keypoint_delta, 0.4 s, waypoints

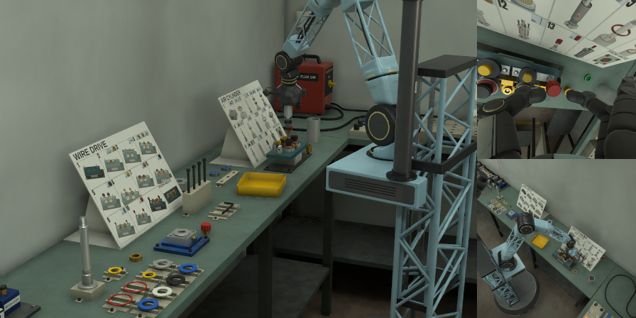R 199 672 2765, 3 97 24, 12 -25 96, 34, tips 0 -30 158, 30 120 161, 0 27 160, -30 124 157. Base. Camera 809, 0 28 96, 100 1 0

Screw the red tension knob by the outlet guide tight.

R516501502498500495441498496t500500500i500505496m500500500r500500500 B500500500
